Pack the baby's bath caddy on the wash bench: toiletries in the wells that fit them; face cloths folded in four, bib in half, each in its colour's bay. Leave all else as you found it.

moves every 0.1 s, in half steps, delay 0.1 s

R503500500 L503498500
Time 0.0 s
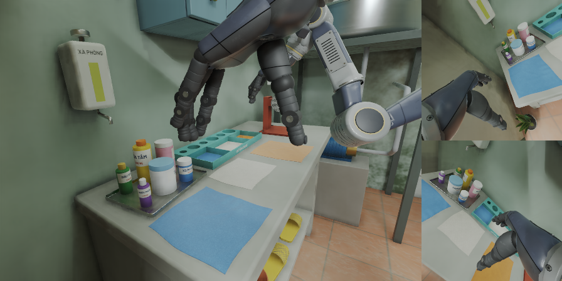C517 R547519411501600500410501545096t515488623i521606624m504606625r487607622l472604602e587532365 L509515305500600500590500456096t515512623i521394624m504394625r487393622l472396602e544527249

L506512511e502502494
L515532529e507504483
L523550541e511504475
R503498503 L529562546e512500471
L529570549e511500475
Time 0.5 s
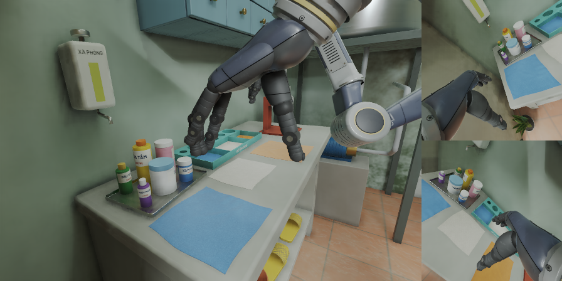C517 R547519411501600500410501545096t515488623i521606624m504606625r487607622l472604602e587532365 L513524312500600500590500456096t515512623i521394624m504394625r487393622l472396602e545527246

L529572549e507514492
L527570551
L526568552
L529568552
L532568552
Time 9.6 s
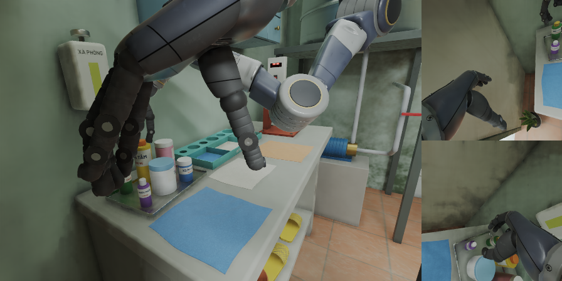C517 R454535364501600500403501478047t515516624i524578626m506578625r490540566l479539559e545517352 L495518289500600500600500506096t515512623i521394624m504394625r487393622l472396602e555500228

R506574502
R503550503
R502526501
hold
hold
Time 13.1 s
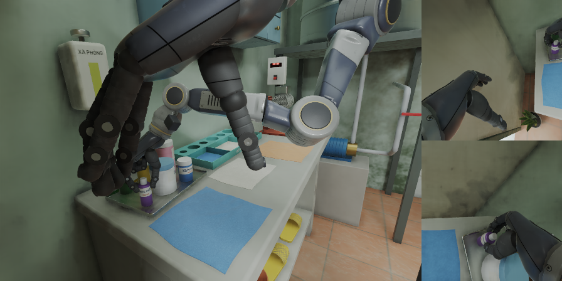C517 R455562365501600500403501477022t515528624i523565626m506565625r490540563l479539556e553526356 L495518289500600500600500506096t515512623i521394624m504394625r487393622l472396602e555500228

R503410497i499488496r500500497l500500498
R504396501500502500500
R506392508r500501497l500500498e466458484
R518416534500508500500
R533456569500516500500
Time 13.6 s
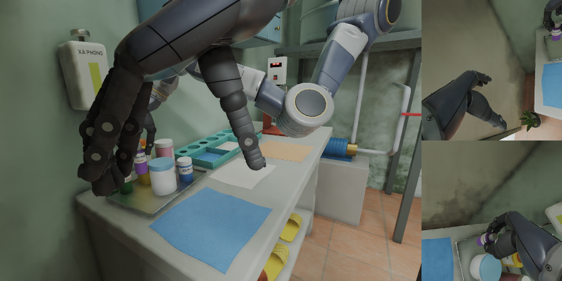C517 R455537365500600500402500478022t515527624i524564625m506564625r491540558l479540553e547518352 L495518289500600500600500506096t515512623i521394624m504394625r487393622l472396602e555500228

R540492591500522500500r499501499l500501499
R542514595500524500500
R543524596498524499500
R545524601498524499500r500502499l500501499e507518522
R545520601501524498500e506514521
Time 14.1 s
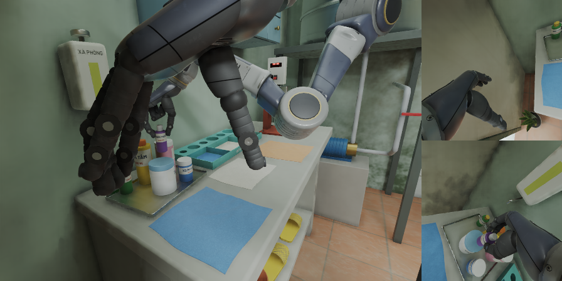C517 R466534388500600500400500498022t515527624i524564625m506564625r490541557l478541552e548522357 L496518289500600500600500506096t515512623i521394624m504394625r487393622l472396602e555500228

R543518599503524500500e502514525
R532520603500524500500e495508530
R518522604500526500500e485500535
R501522602500526500500e477490536
R487520600500524500500e467482540
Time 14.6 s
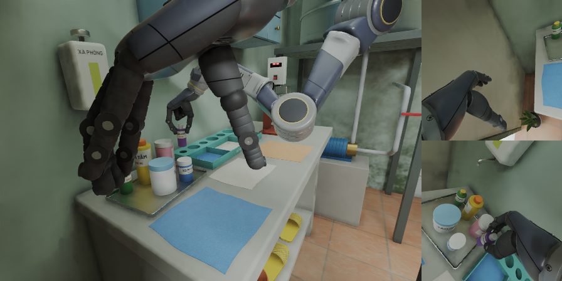C517 R475540416500600500402500522022t515527624i524564625m506564625r490543556l478542551e548525365 L496518289500600500600500506096t515512623i521394624m504394625r487393622l472396602e555500228

R481520600502524501500e466478545
R483526602503524500500e469480547
R488534580502518501500
R493544547502512501500
R497540521
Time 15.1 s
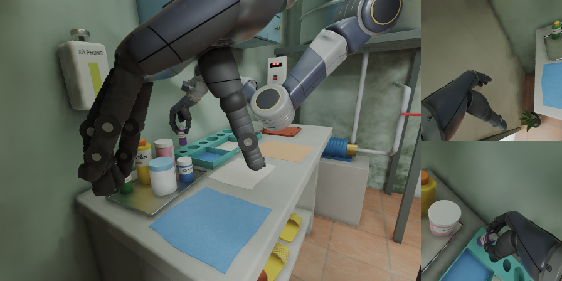C517 R470550445500600499410501543022t515527624i524564625m506564625r490543556l478542551e540520378 L495518289500600500600500506096t515512623i521394624m504394625r487393622l472396602e555500228

R499528507
R500514500
hold
hold
hold
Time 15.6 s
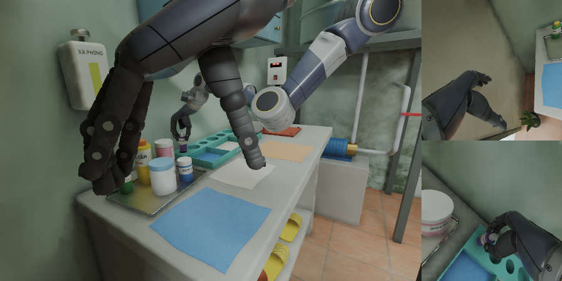C517 R469555446500600500410500544022t515527624i524564625m506564625r490543556l478542551e541522378 L495518289500600500600500506096t515512623i521394624m504394625r487393622l472396602e555500228

hold
hold
hold
R501498498
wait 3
R503498503
R502500507
R500504506
R500506503
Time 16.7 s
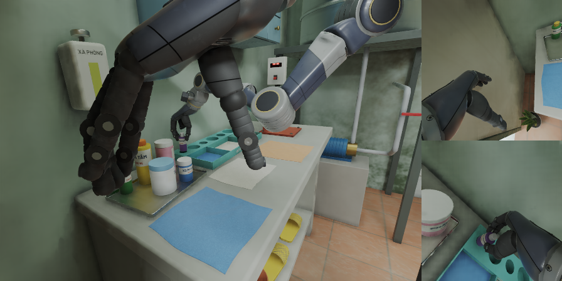C517 R469556447500600500410500544022t515527624i524564625m506564625r490543556l478542551e541522379 L495518289500600500600500506096t515512623i521394624m504394625r487393622l472396602e555500228

R502508501
R503510500
R503510500
R500508500
R500506500
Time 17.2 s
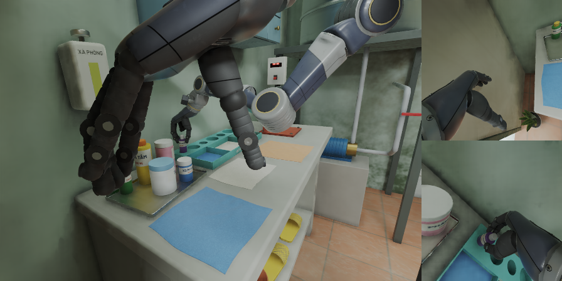C517 R469558447500600500410500544022t515527624i524564625m506564625r490543556l478542551e542522379 L495518289500600500600500506096t515512623i521394624m504394625r487393622l472396602e555500228

R502506501
R502508501
R503508500
R503510500
R503510500
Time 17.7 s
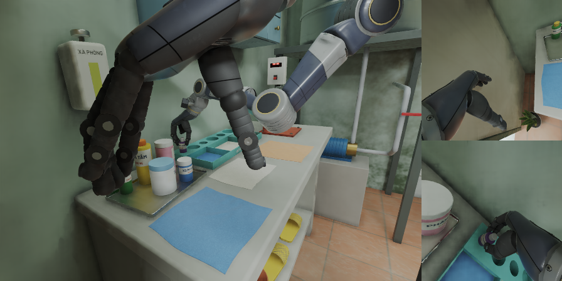C517 R469561447500600500410500544022t515527624i524564625m506564625r490543556l478542551e542523379 L495518289500600500600500506096t515512623i521394624m504394625r487393622l472396602e555500228

R503508500
hold
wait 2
Rt501511497i499494498m500495498
Rt500501500i500499500m500499500
Rt500499500i500502500m500501500
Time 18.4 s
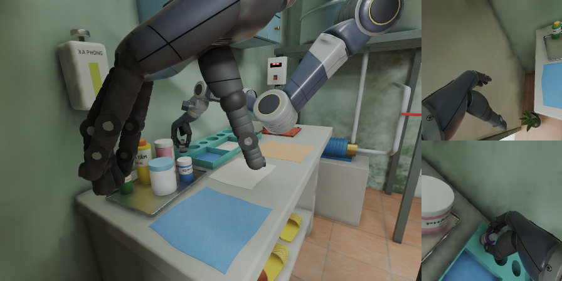C517 R469563447500600500410500544023t515527624i524564625m506565625r490543556l478542551e543523380 L495518289500600500600500506096t515512623i521394624m504394625r487393622l472396602e555500228

Rt500498500i500503500m500503500
Rt500497500i500504500m500504500
Rt500493500i500508500m500508500r500499502l500499501
Rt500485500i500516500m500515500r500497503l501497503
Rt500481500i499520500m500520500r500499505l500499504
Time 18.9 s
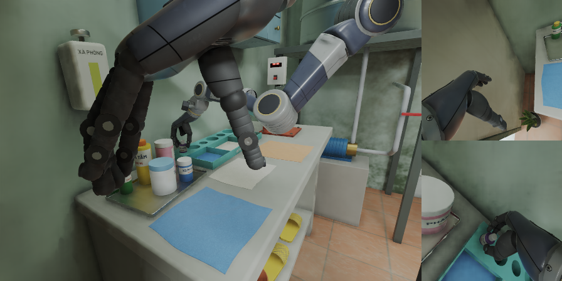C517 R469563447500600500410500544033t515522624i524570625m506570625r490543556l478542551e543523380 L495518289500600500600500506096t515512623i521394624m504394625r487393622l472396602e555500228

Rt500486500r500499503l500499503
Rm501508500r500500502l501499505
Rr500500502
Rr500500502l501500504
R501482498r500500502l500500502
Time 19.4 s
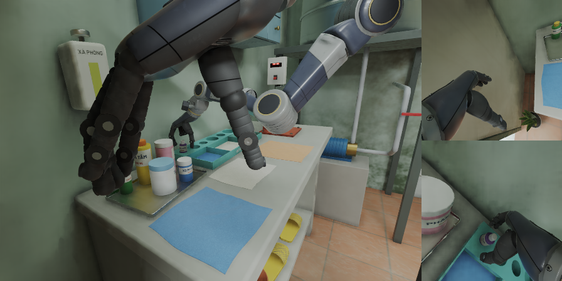C517 R469563447500600500410500544071t515504624i524590625m506590625r490541562l479539558e543523380 L495518289500600500600500506096t515512623i521394624m504394625r487393622l472396602e555500228

R501456496r500500502
R495434482500496500500r500500502e480478490
R485426460500488500500r500500502e478474483
R476434436500478500500e483478480
R466452420500472500500r500499501
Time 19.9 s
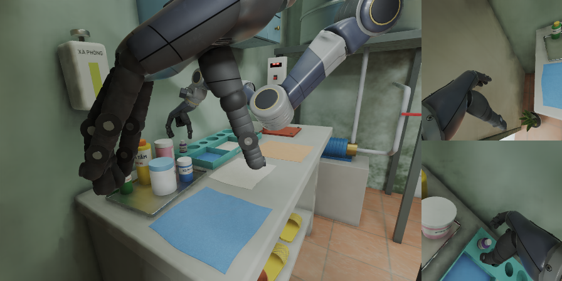C517 R467550443500600500409500540071t515504624i524590625m507590625r490541565l479539559e539520377 L496518289500600500600500506096t515512623i521394624m504394625r487393622l472396602e555500228

R457464412500470500500
R457470409498468499500
R456470411498468499500
R453470411499468502500
R455472412499470502500e482470481
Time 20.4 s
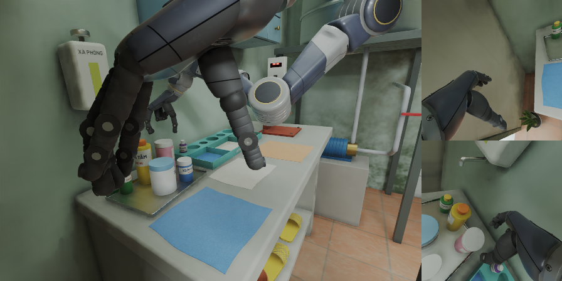C517 R454539416501600500400501509071t515504624i524590625m507590625r490540566l479539560e536514371 L495518289500600500600500506096t515512623i521394624m504394625r487393622l472396602e555500228

R458474418500472500500
R466486436500478500500
R480504459499486502500
R492510479499492502500
R501506493
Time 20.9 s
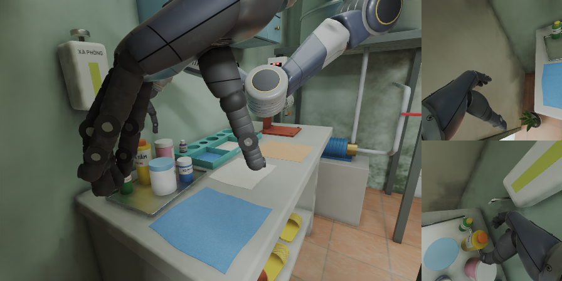C517 R445536398501600500401501488071t515504624i524590625m507590625r490540566l479539560e533510368 L495518289500600500600500506096t515512623i521394624m504394625r487393622l472396602e555500228

hold
hold
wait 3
R503500503
hold
hold
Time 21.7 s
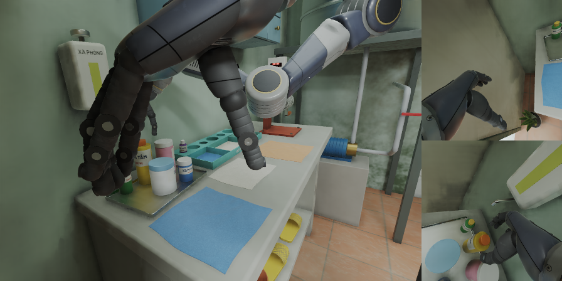C517 R445537398500600500401500488071t515504624i524590625m507590625r490540566l479539560e534510368 L495518289500600500600500506096t515512623i521394624m504394625r487393622l472396602e555500228

R502498501
hold
R502500501
R502516501
R502534501
R502538501
R502534501
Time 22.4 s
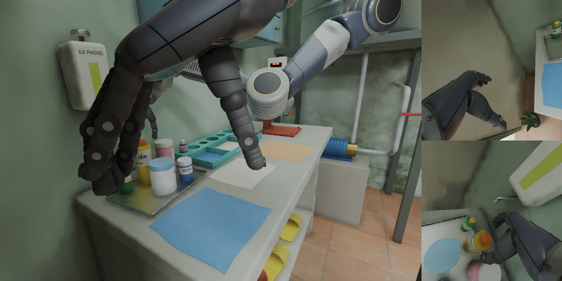C517 R445541398501600500401501488071t515504624i524590625m507590625r490540566l479539560e534511368 L496518289500600500600500506096t515512623i521394624m504394625r487393622l472396602e555500228

R502526501
R503520500
R504510498
hold
hold
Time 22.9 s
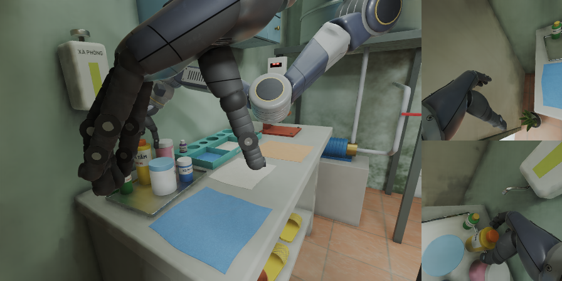C517 R445548398501600500401501488071t515504624i524590625m507590625r490540566l479539560e536514369 L495518289500600500600500506096t515512623i521394624m504394625r487393622l472396602e555500228

R502498501
hold
Rt500508500i500492500m500492500
Rt500512500i500488500m500488500
Rt500511500i500488500m500488500
Rt500511500i500488500m500488500
Rt500499500i500499500m500500499
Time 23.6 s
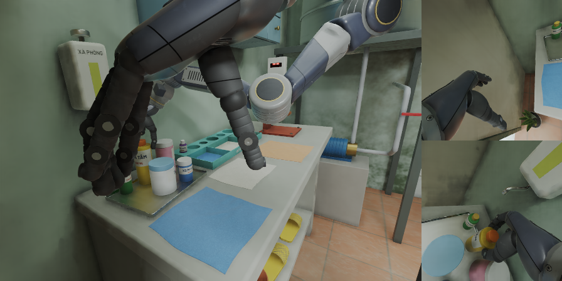C517 R445548398500600500401500488048t515514625i524578626m507577626r490540566l479539560e536514369 L495518289500600500600500506096t515512623i521394624m504394625r487393622l472396602e555500228

Rt501508499i500497499m500498499r500500499l500500499
Rt502518497i499493499m499495498r500500497l501500497
Rt502523496i499490498m499491498
R506490500500508503500t501521496r500500497l501501497
R511476499500524503500t501523495i499485497m500488497r500500497l501500497
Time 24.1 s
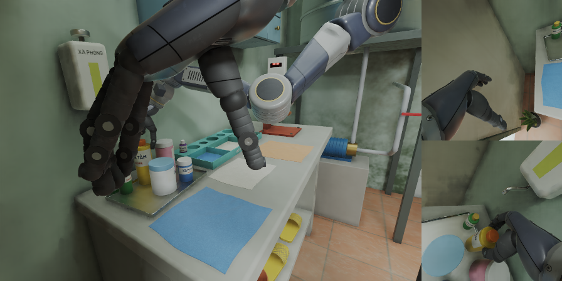C517 R445547399500600500401500489047t515516624i524578625m506577625r490540563l479539557e536514369 L495518289500600500600500506096t515512623i521394624m504394625r487393622l472396602e555500228

R514464499502534504500i499485498r500500497l500500498
R513462498502534504500r500500497l500500498e511498467
R511460499500534506500m500491498r500500497l500500498
R510460501500536506500
R511462502502536504500t503522496i497484497m500495499r500501498l500501498
